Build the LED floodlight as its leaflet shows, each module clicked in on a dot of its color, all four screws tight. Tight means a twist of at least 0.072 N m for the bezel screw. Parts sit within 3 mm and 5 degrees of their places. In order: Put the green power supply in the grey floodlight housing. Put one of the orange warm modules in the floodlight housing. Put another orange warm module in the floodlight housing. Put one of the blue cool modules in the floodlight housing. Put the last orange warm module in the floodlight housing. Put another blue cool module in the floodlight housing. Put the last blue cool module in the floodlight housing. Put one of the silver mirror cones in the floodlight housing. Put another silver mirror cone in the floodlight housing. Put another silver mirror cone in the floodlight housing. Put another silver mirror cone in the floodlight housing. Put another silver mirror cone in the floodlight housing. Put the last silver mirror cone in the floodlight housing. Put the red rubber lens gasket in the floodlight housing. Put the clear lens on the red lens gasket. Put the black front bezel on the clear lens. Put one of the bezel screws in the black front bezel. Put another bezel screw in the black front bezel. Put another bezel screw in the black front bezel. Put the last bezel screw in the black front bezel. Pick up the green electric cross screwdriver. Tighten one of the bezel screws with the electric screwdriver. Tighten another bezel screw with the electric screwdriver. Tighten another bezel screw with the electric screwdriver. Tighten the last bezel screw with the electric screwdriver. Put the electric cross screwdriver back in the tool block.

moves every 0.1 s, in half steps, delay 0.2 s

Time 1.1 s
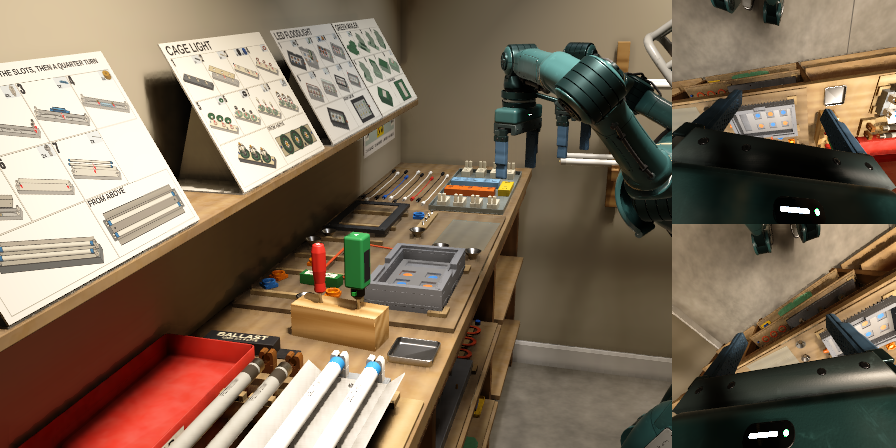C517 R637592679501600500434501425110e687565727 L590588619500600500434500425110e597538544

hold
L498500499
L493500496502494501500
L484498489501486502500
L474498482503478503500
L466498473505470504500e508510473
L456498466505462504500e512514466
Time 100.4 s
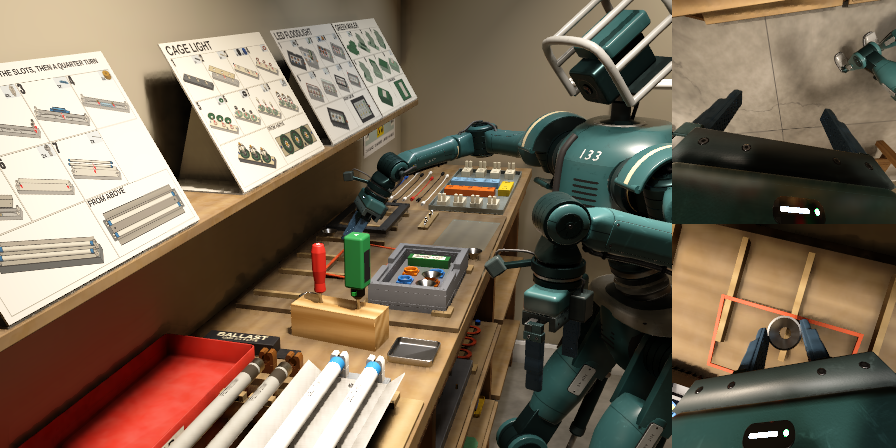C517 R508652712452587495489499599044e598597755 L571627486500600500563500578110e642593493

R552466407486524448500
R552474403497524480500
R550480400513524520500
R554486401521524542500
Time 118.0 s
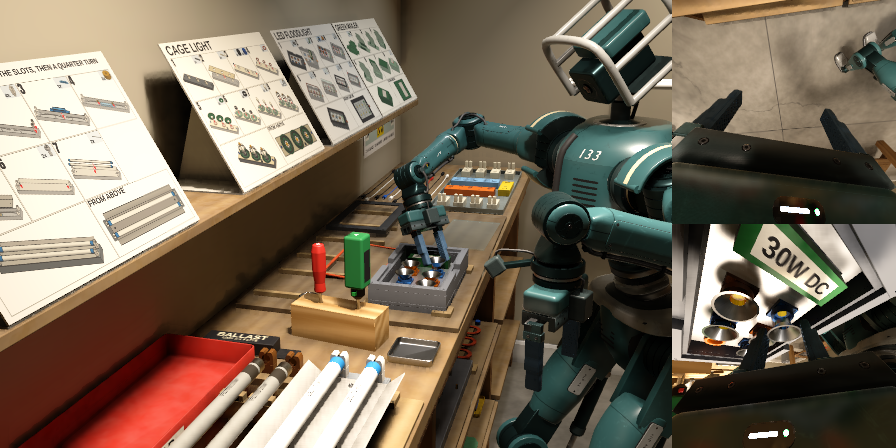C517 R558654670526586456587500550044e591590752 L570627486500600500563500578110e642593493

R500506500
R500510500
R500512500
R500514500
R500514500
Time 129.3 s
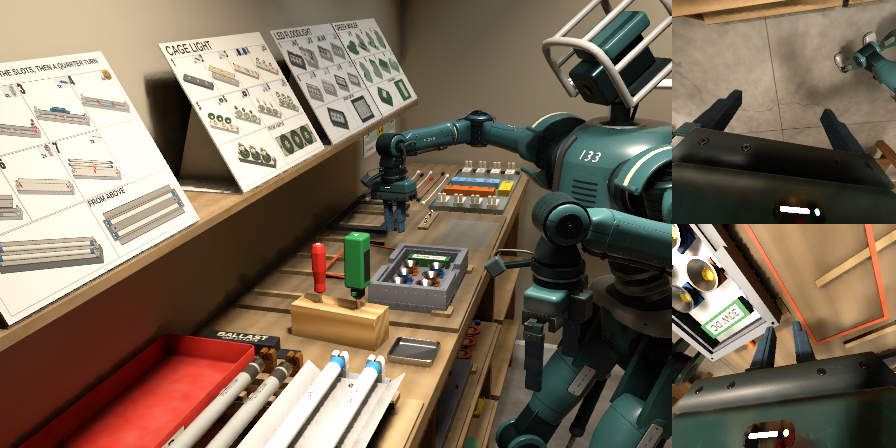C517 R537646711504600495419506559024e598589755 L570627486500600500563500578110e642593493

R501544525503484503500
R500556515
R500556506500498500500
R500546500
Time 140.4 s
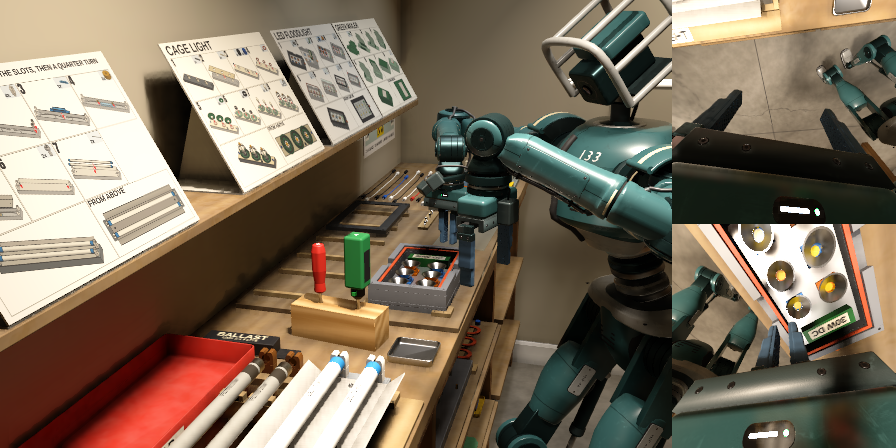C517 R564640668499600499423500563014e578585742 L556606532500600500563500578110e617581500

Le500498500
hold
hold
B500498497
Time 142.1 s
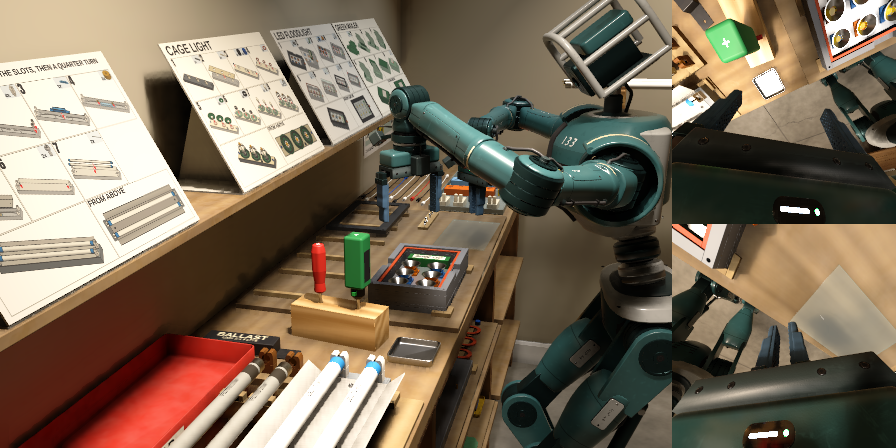C517 R593639727499600500454499589014e634585790 L534604609501600500588500548110e576578553

B497487474
B499493486
hold
hold
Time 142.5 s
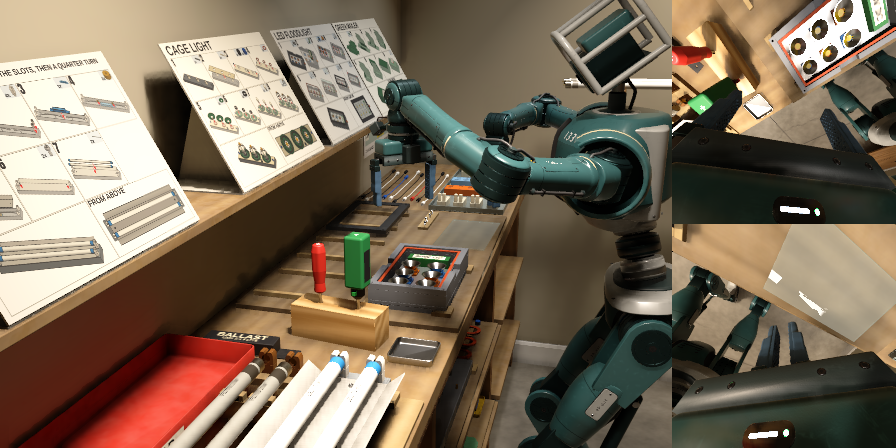C517 R607639742499600500464500593014e655585800 L534604632500600500593500537110e569578572

hold
hold
hold
R500504515500504500486 L507506512500496500460e499492504
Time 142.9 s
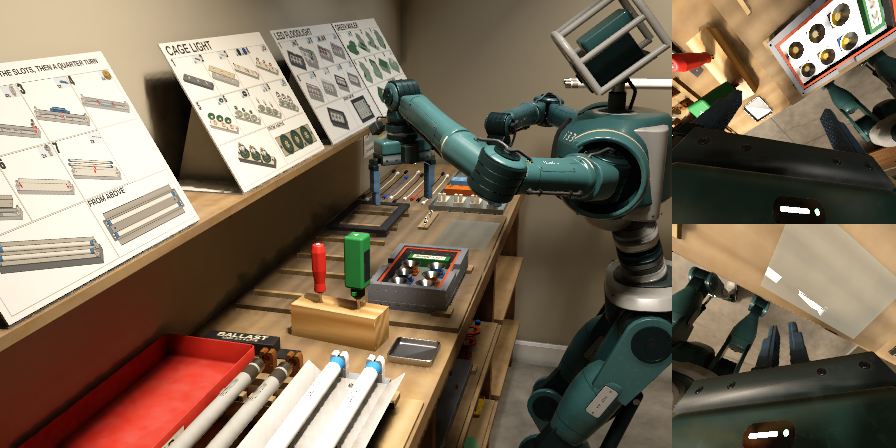C517 R607639742499600500465499594014e656585801 L534604633500600500593500536110e569578573

R501510532500512500500 L512516529500494500460e498486508
R503518555500520500500 L524526553500488500460
R501526573500526500500 L533536572500484500460
R501532594500534500500 L540548589500480500460
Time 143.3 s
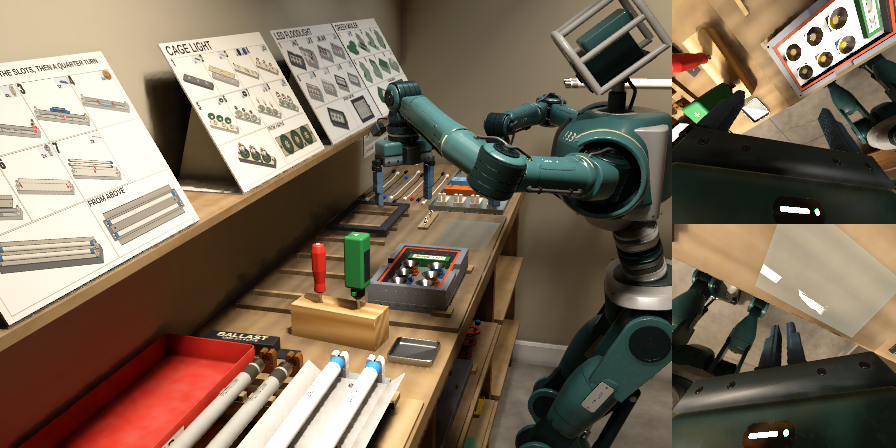C517 R608640746499600500469499595004e659585801 L535606636501600500592500538099e569576574

R501536609500540500500 L546554599500476500460
R503538616500542500500 L549554604500476500460e467502570
R503538616500540500500 L549556604502476501460e470502574
R502538613500540500500 L549556604502474501460e471508583
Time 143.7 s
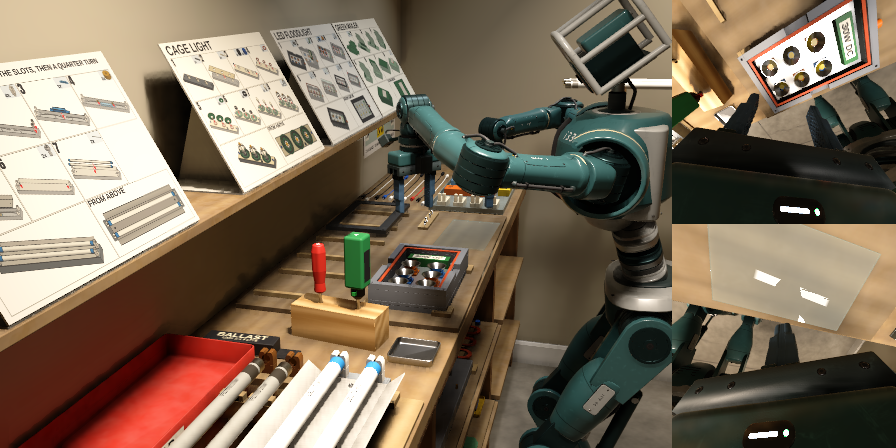C517 R607647765499600500493500600000e674589802 L544616655501600500585500552063e563577584

R503538609502540501500 L549556604500474500460e475510593
R503536595502536501500 L547554603500476500464
R501534573499528502500 L547554603502476501500
R500534542499516502500 L549554604502476501500
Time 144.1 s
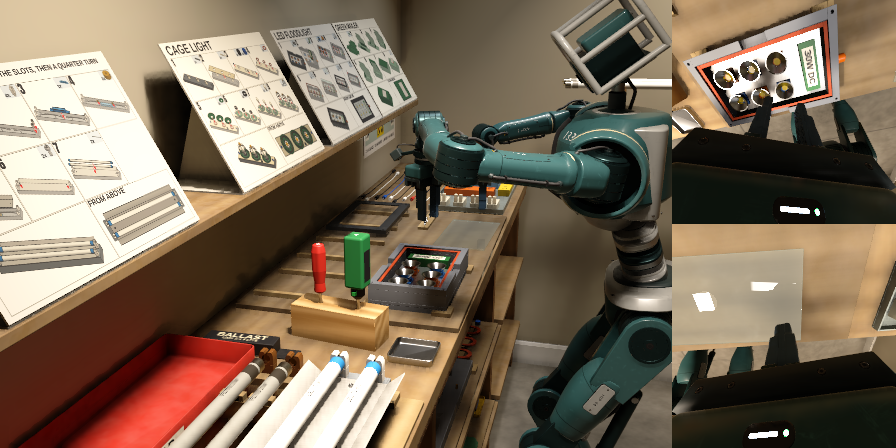C517 R608656790500600500524500597000e682591802 L555628677501600499574500567027e556578603

R499532516 L549556604502476501500e502532607
R499518502 L549556604502474501500e511536605
R498506499 L547556603500474500500
L547554603500476500500
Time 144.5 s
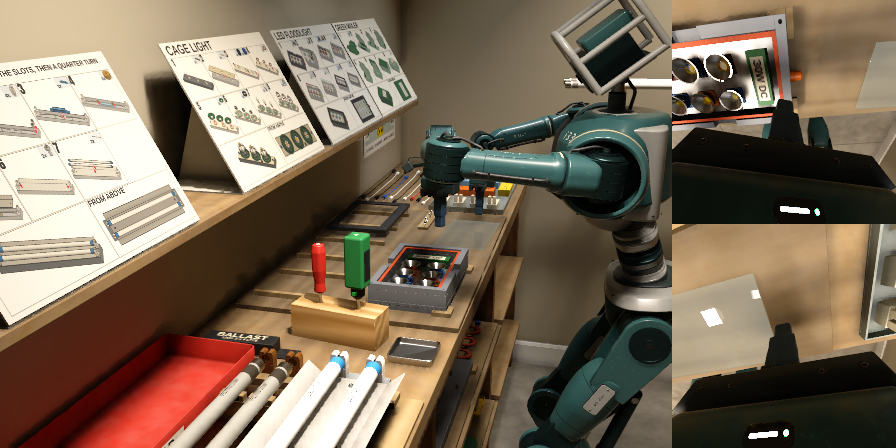C517 R608663801499600499537501593000e683592801 L565640700501600500561500579000e555583626

L545552601502476501500
L539550587502478501500
L532548570502482501500
L517542541
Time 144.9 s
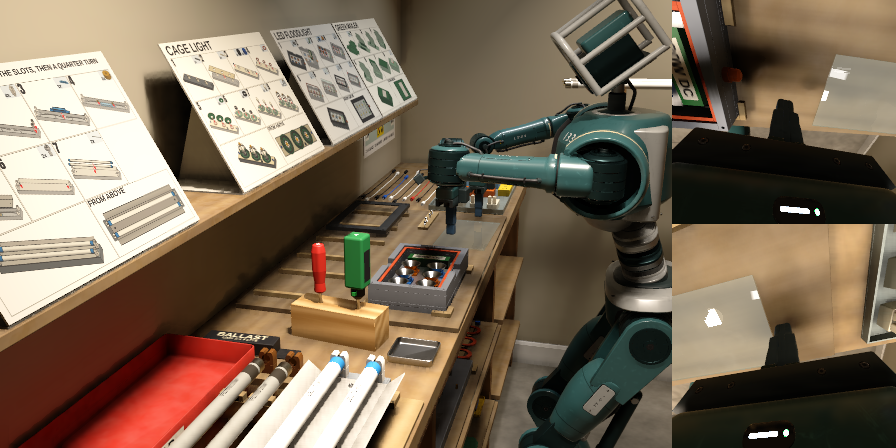C517 R608664801499600500537501593000e682593801 L576652723501600499544500590000e561590650

L506536516
L499520504
hold
L498500499
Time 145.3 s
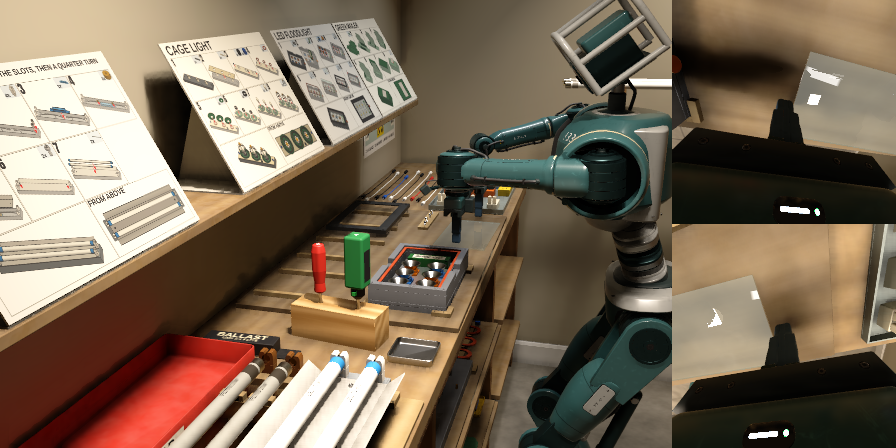C517 R608664801499600500537501593000e682593801 L580662733501600500537500593000e567596660

hold
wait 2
R497506495501500498500 L502510501499498502500
R494514492 L506520502
R495520494501502498500 L504526501499500502500
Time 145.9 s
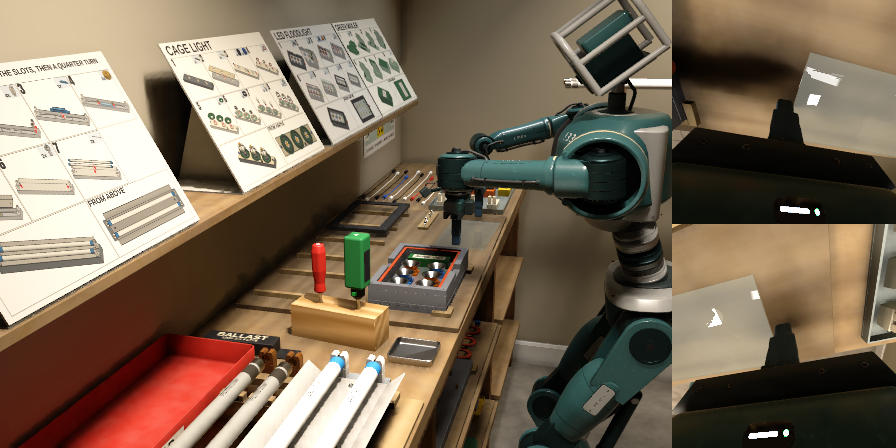C517 R608664801499600500537501593000e682593801 L580663733501600500537499593000e567596660

R498520499 L500522500
R500512500 L500514500
R500506500
hold
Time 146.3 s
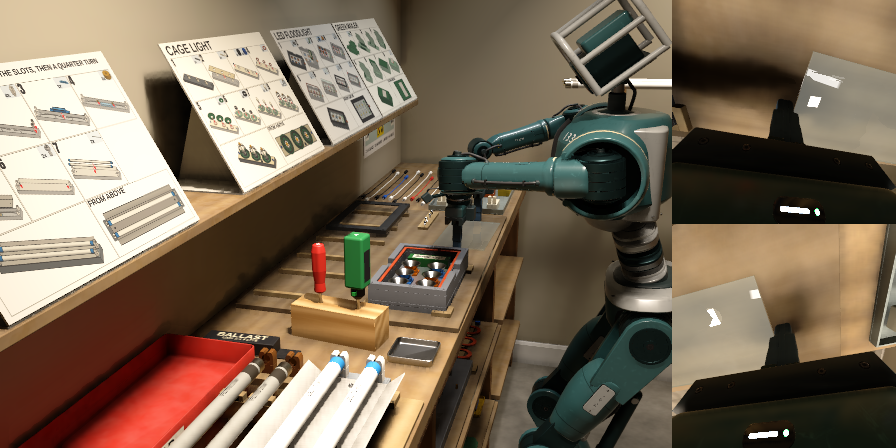C517 R607667799500600500538500593000e680593802 L581667733500600500537500593000e567598661

hold
R500502500 L502504501
R499498498 L501500502
R497498495 L504498507
R495498490 L505498512
R493498488e493492502 L507500512
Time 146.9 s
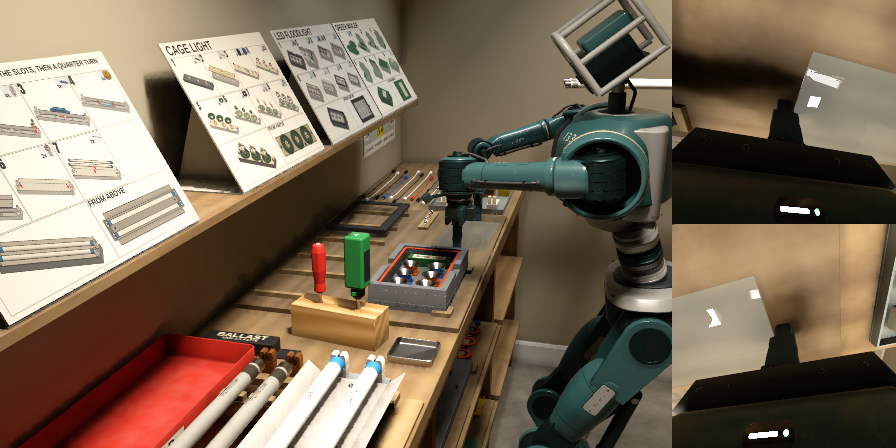C517 R607667799500600500538500593000e680593802 L581667733500600500537500593000e567598661

R495498488 L505500512
R494500486 L505500512
L507500511
hold
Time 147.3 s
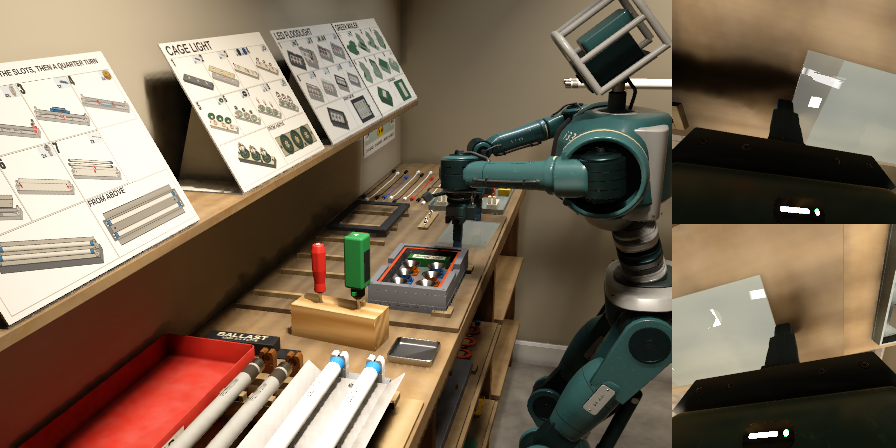C517 R607667798500600501538499592000e679592802 L581667735499600499536502593000e569598663

hold
R493484488 L507484511
R494464486 L507466511
R492440483 L506438508
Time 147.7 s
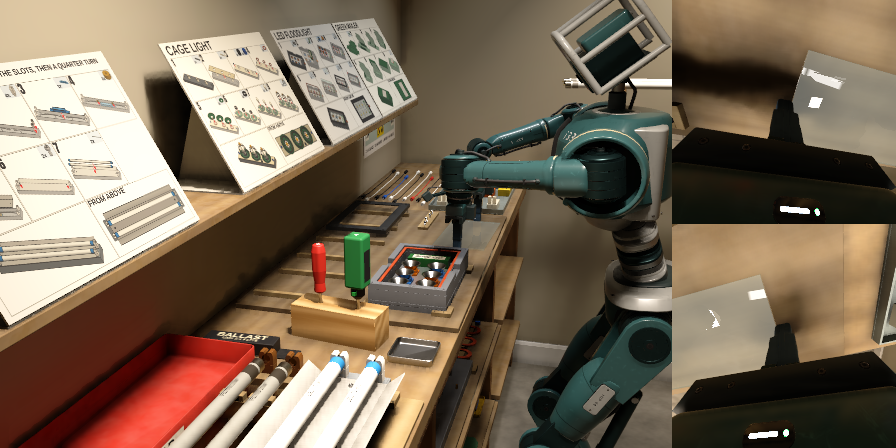C517 R607667798501600502538498592000e679593802 L581667735499600498536502593000e569598663

R490424476 L506420502
R478428456 L494426479505500497500
R466446432 L482442455
R457468412 L473466436
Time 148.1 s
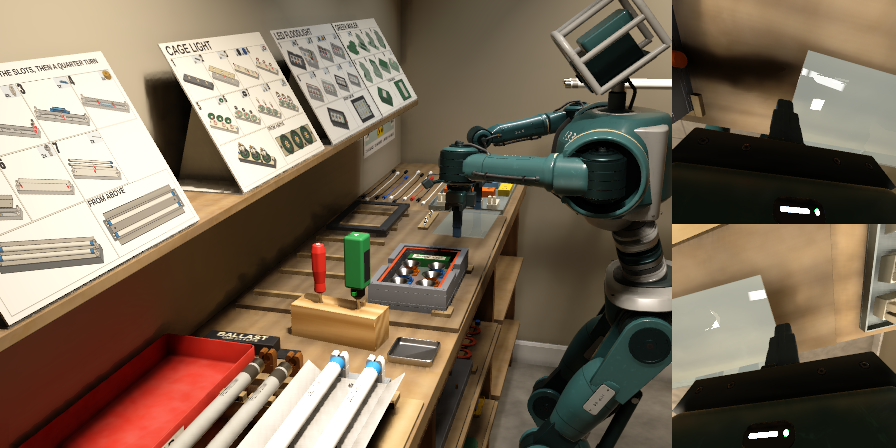C517 R606656797501600502538497592000e680591802 L581655734498600498536503593000e568592662

R454486403495496503500 L471484427505500497500
R454494401e434490499 L470492424
R452496400e426488495 L468492424
R452496400 L466492423505498497500
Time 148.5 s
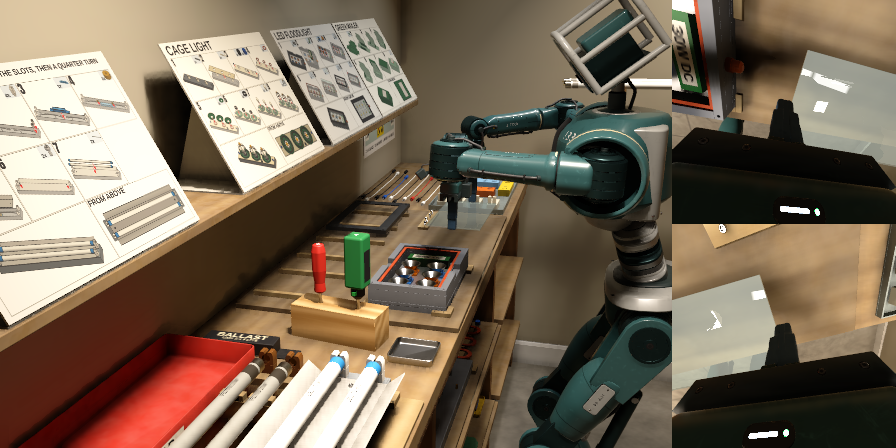C517 R599648783501600503538497593000e671590802 L574648719498600498536503593000e560587647

R454496401495496503500 L466494423
R454494401 L466492423
R454494401 L468494424
R454494401 L468494424503500497500
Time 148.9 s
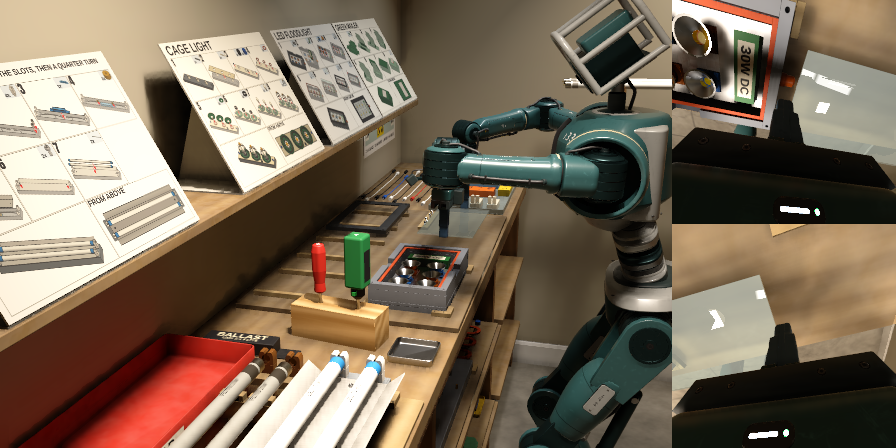C517 R590648764501600503537497593000e655588801 L566647700498600498534502594000e555586627

R454496401e417494465 L466494423
R454496401e418492459 L466492423
R454494401e420494453 L466494423
R454494401494496505500e424496448 L466494423505500497500
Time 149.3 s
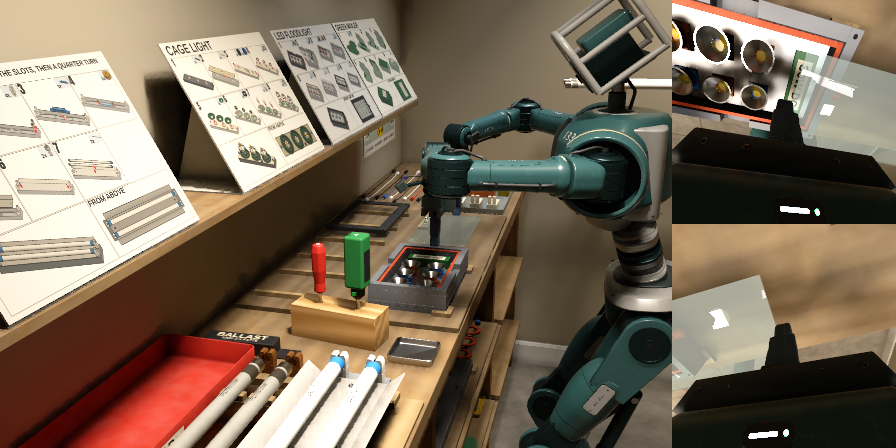C517 R581647746502600503536497593000e637587794 L558646682499600498534503594000e554586608

R454494403 L466494423
R455494403 L466494423
R456494402495498503500 L464494423502500499500
R456494402 L464494423
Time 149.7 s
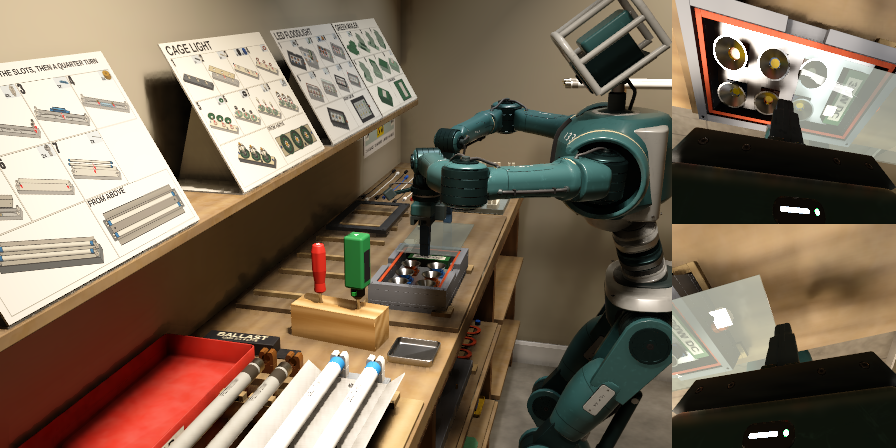C517 R573647727501600503535497594000e620586783 L549646663499600498533502594000e559587589

R457494404 L466496423
R461500413 L470500431
R466508425495498503500 L475508445
R479520452 L486520471503500497500
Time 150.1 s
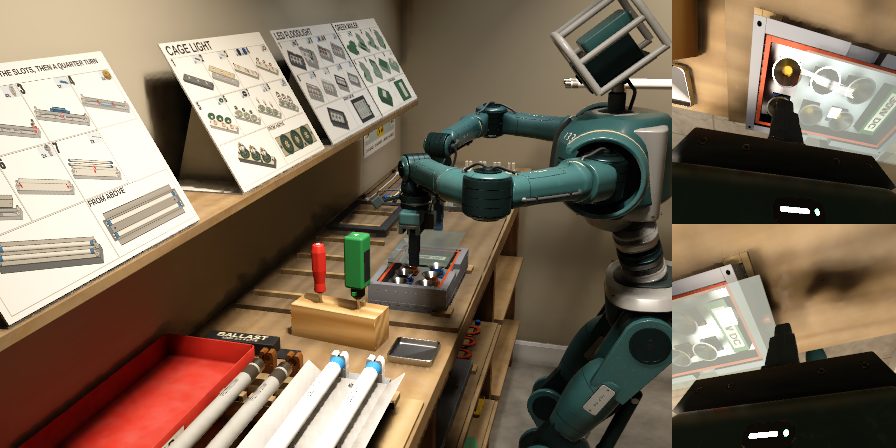C517 R564646709501600503535497594000e607586769 L541645644499600498533502594000e567588575

R491526474 L498528493
R496518486 L503518505
hold
R497498489
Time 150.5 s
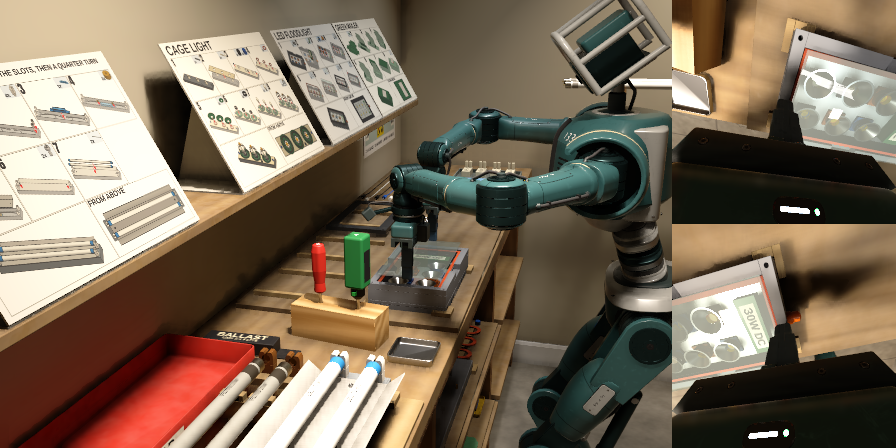C517 R560650700502600503534497594000e602588760 L537649635500600498533502595000e571590569

hold
hold
R501498490496500499500 L507504511506502495500
R505500489497500497500 L507508511504502493500e496498507
R503500488497500497500 L505506510504502495500e496494505
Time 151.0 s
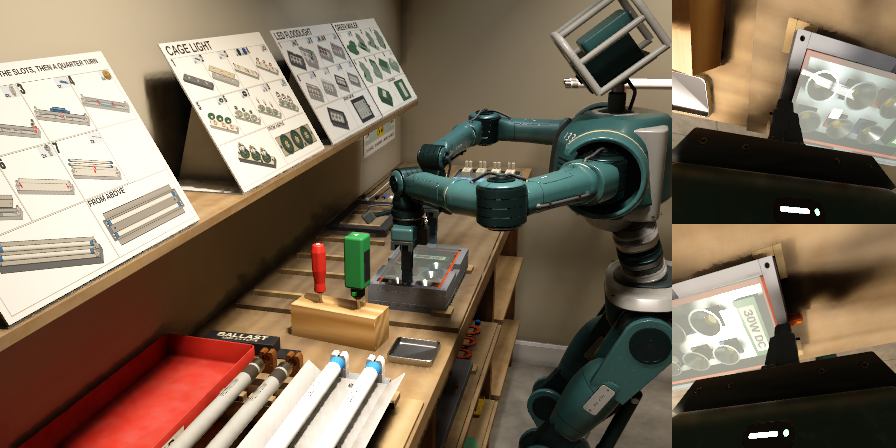C517 R560651699501600502534497594000e602589760 L537650635500600498533502595000e571590569

R501500490 L505500512
R499500489496500501500 L505500510
R499502489 L505502510
R497504491 L503504509
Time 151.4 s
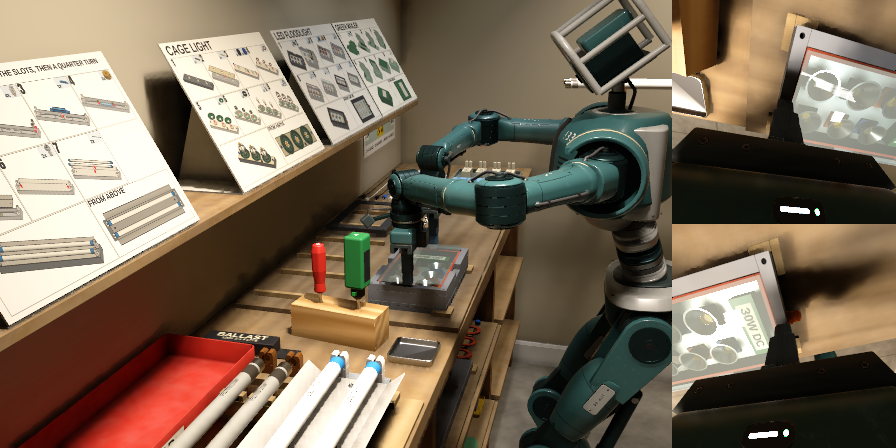C517 R561651699504600503535496594000e602589760 L537651635502600498533501594000e570589570

R497504491 L503504511
R497502489 L503502509
hold
R498500487495500503500 L503502509502502499500
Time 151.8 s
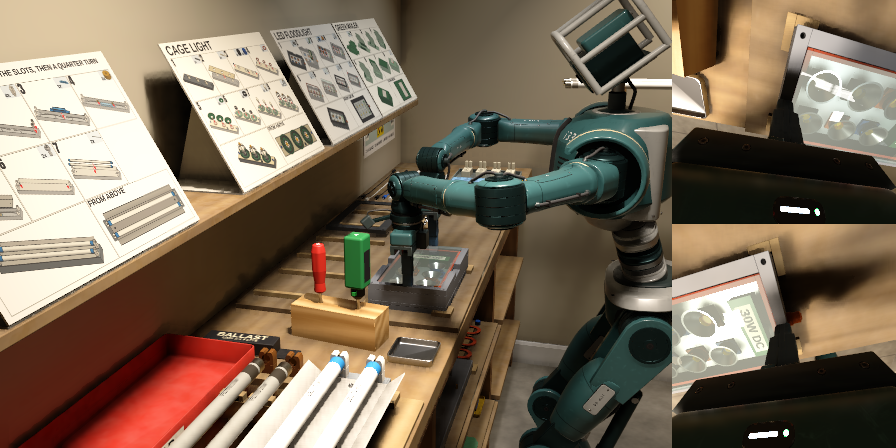C517 R561653699504600503535496594000e602590760 L537652635502600498533501594000e570590570

R497502489493500502500
hold
R495502490 L501502511
R493502489 L499500510
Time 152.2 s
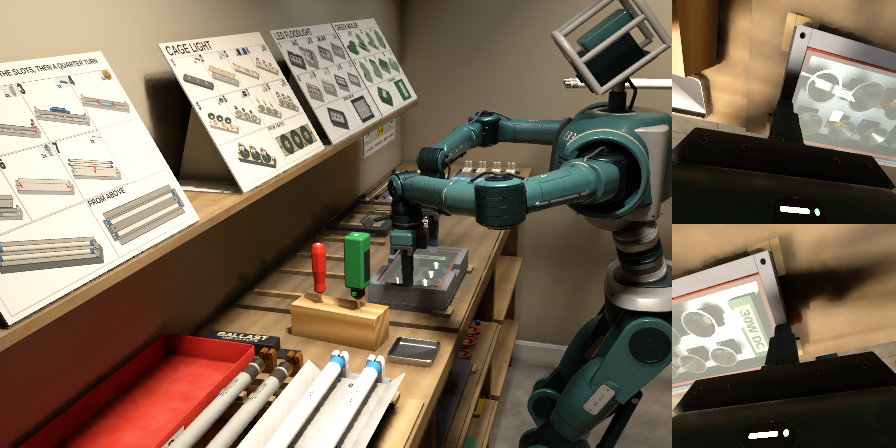C517 R561653699504600502535497594000e602590760 L537652635502600498533501594000e570590570

R492502491 L497500512
R492502491
hold
R495502494 L500502506
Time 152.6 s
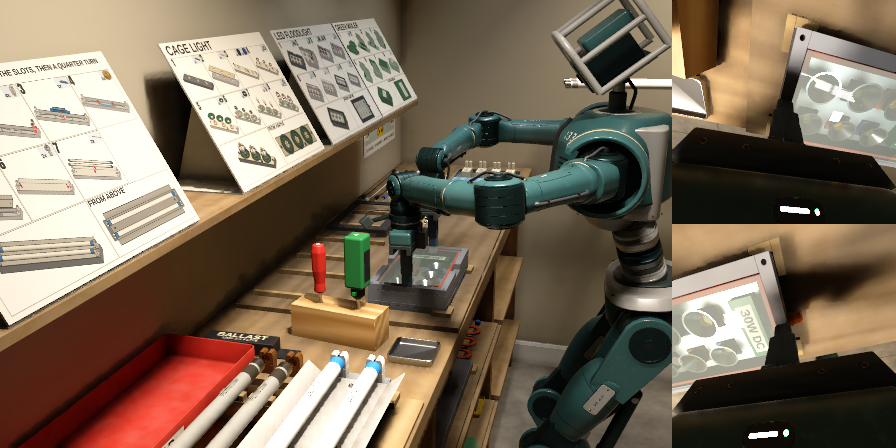C517 R560653699504600501535497594000e602590760 L537652635502600498533501594000e570590570

R496502499 L499502504
R498502501 L498502499
R499502504 L497502497
R500502506 L496500493
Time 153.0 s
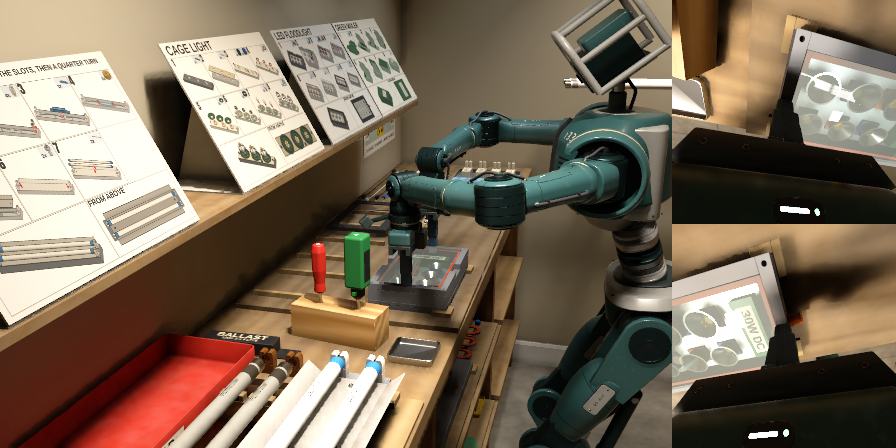C517 R560653700503600500535498594000e602590760 L536652635503600499534501594000e570590570

R502500509 L496500493
R502494509 L498494493
R502488507 L497488495
R501490502 L499490498
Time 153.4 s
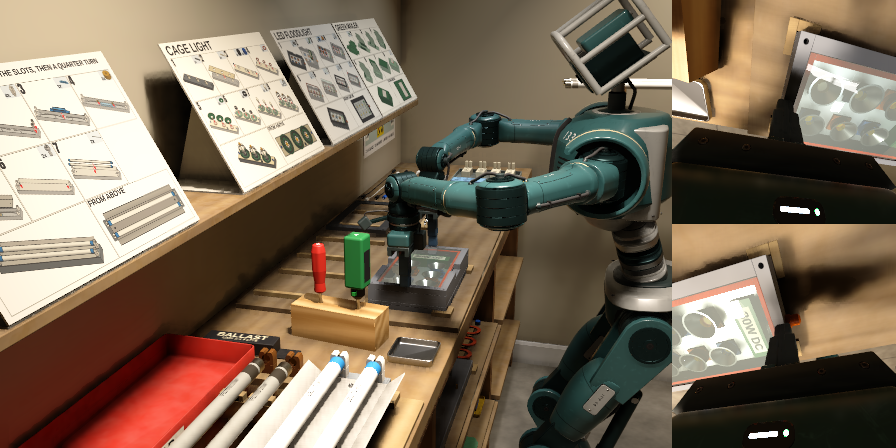C517 R560653701503600500535499594000e603591762 L536652634503600499534500594000e570590569

hold
hold
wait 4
R499500498
hold
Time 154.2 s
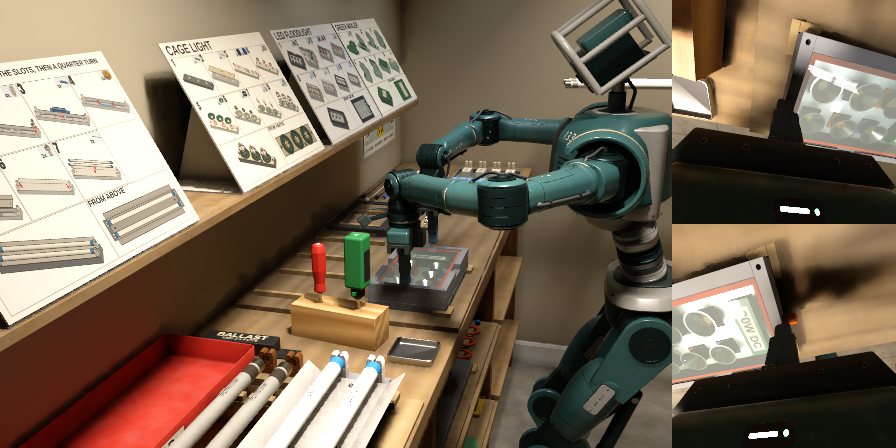C517 R560651701503600500535499594000e603590762 L536651633503600499534500594000e571589569

hold
hold
R502488507 L506490500
R503472518501500502500 L516478501
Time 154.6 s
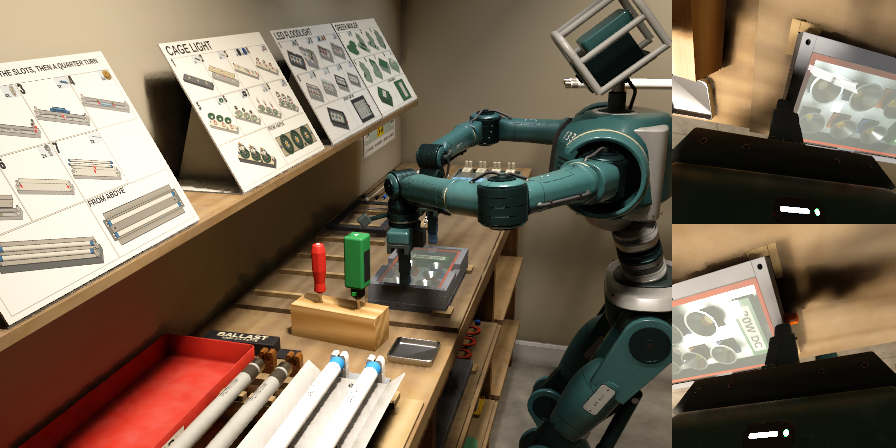C517 R560651701503600500535499594000e603590762 L536651633503600499534500594000e571589569

R503458532501500504500 L533468501499500502500
R504452543501500504500 L549462502
R505458539501500504500 L558460500501500502500
R505470526 L556462502
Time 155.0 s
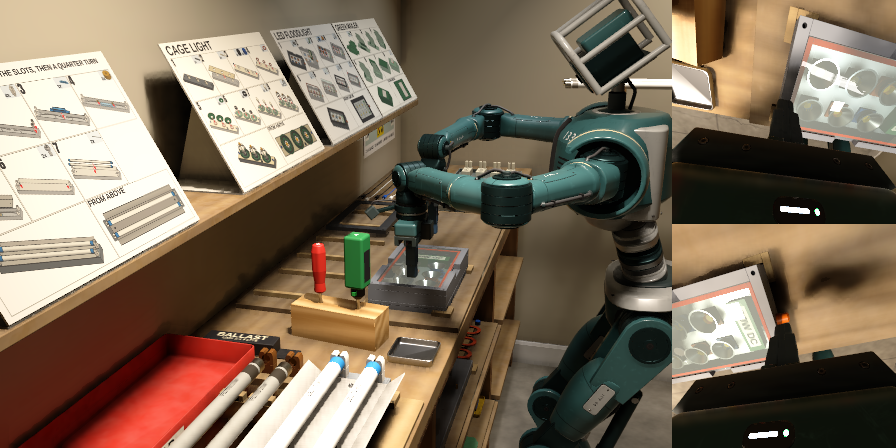C517 R561644706501600500535500594000e605587765 L541646634502600499534500594000e572588567

R502484513 L544470500
R498496506500500500500 L529480502
L515492500
L504498501500500500500
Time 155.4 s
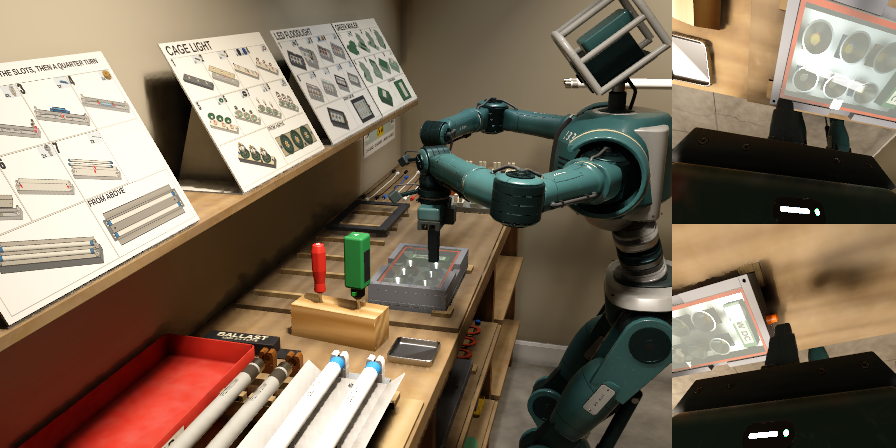C517 R561639711499600500535500594000e609583770 L552638634501600500534500594000e576586563

L500500500
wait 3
B500500504
B500501514
B500501528
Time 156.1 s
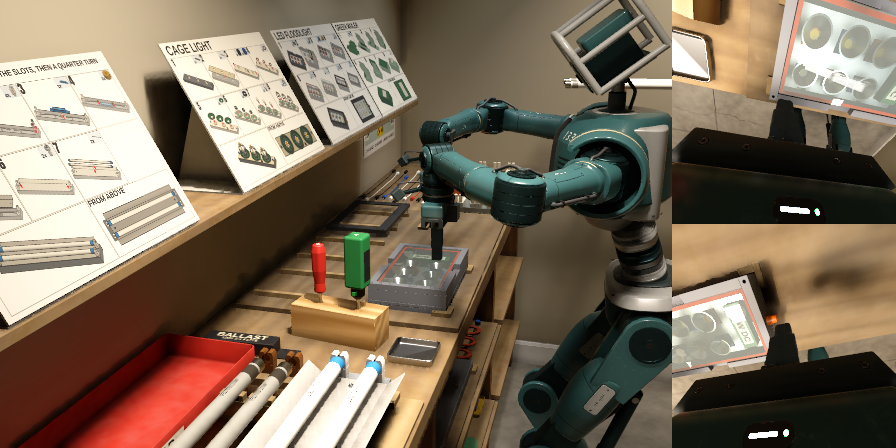C517 R561639711499600500535500594000e609583770 L553637634501600500534500594000e576586563

R501500498 B500501541
B500501553
B500501563
B500501569
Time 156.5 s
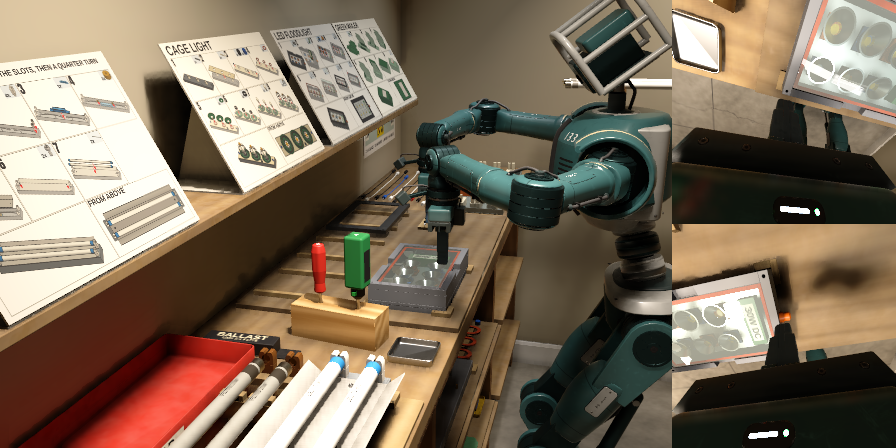C517 R558639703499600500528500596000e601583766 L555637625501600500527500596000e584586556

B500501572
B500501572
B500501568
B500501562
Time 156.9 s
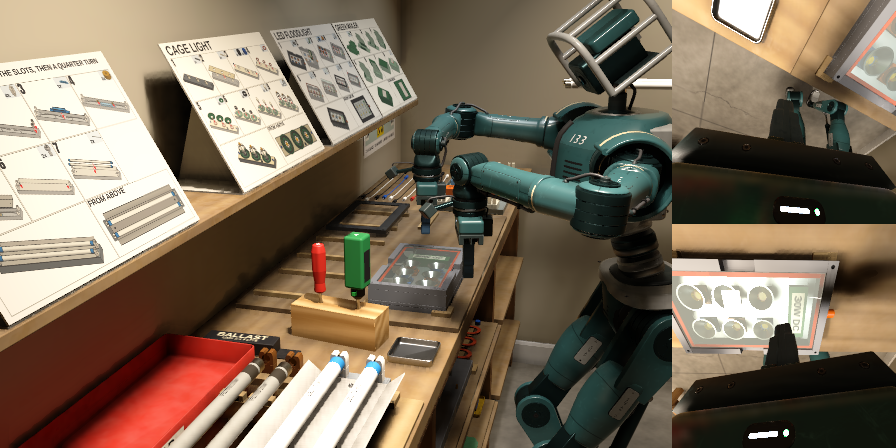C517 R553639680499600500507500600000e582583750 L566637604501600500506500600000e608586542

B499501553
B499501541
B500500528
B501500514
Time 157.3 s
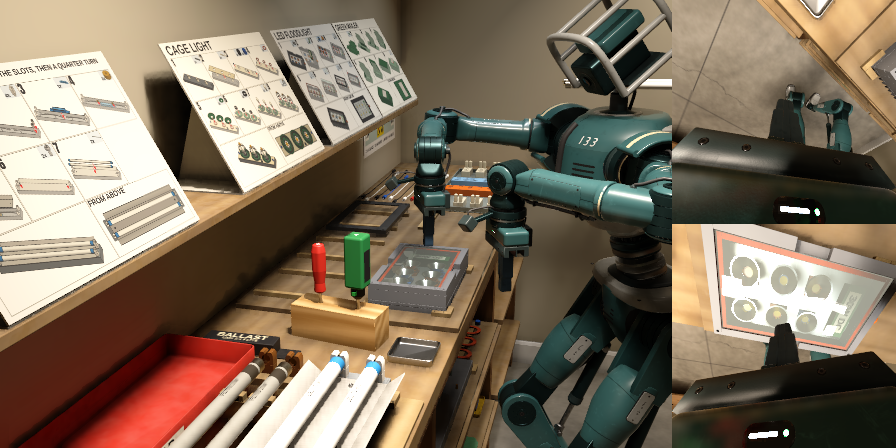C517 R552639658499600500488500599000e567583733 L580638586501600500487500599000e633586533

hold
hold
hold
hold
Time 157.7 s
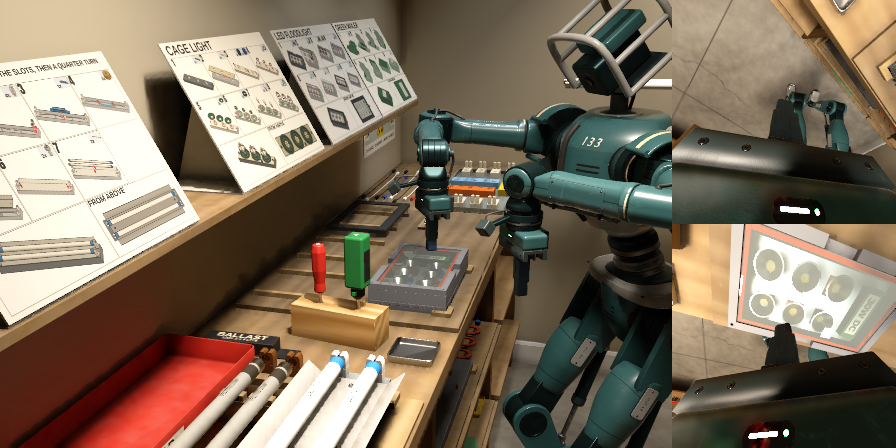C517 R552639652499600500483500599000e563583727 L584637581501600500482500598000e640586532

R499502516500496500540
R499504539502492501540
R498508570503486503540
R497512595503482503540
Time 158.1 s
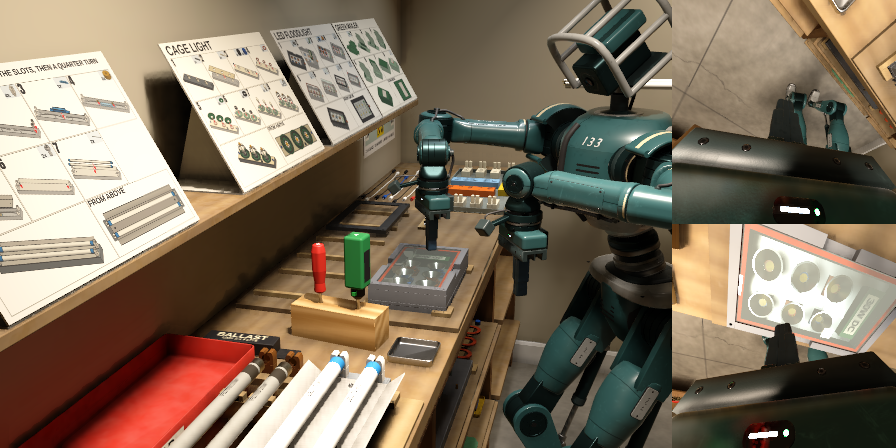C517 R552639654499600500482500598000e564583729 L584638581501600500482500598000e640586532

R495516615505478504500
R496516628505474504500
R496516632505472504500
R495516636507472504500
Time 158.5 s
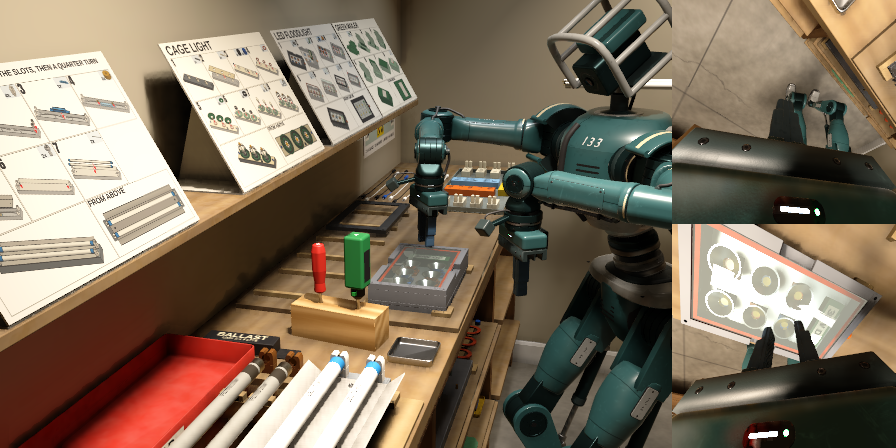C517 R551642673496600502469497595033e568585746 L584637581501600500482500598000e640586532

R494516634507472504500e573504599
R494516634507474504500e583504593
R494516632507474504500e585508579
R494516632507472504500
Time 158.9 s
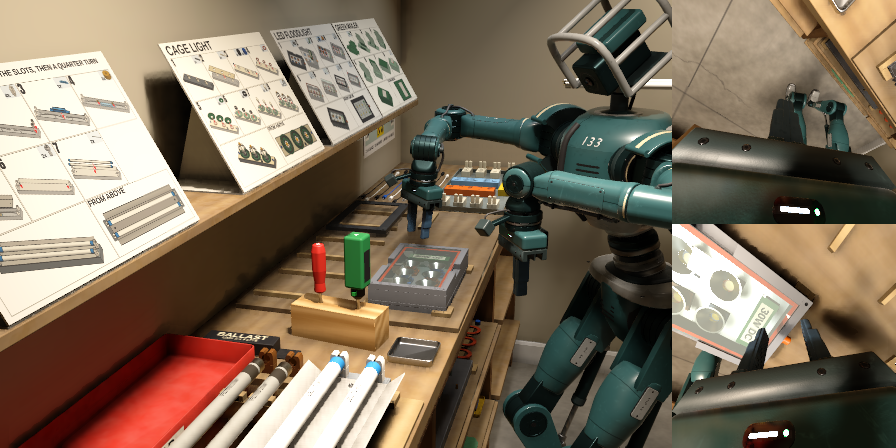C517 R550645703492600505450492586046e582587771 L584637581501600500482500598000e640586532

R496516634507472504500
R496518632507472504500
R494516632507472504500
R494516634507474504500
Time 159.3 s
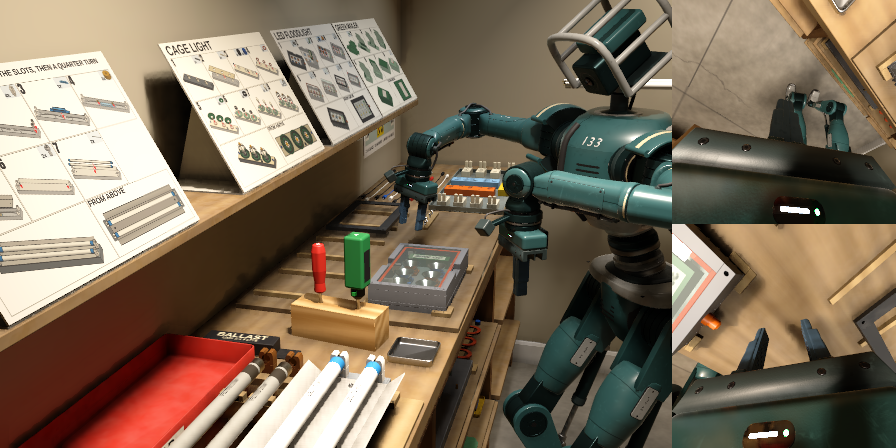C517 R549649732488599507434487574046e602589787 L584637581501600500482500598000e640586532

R496516634507474504500
R496516634507472504500
R494516634505472504500
R495516630505472504500
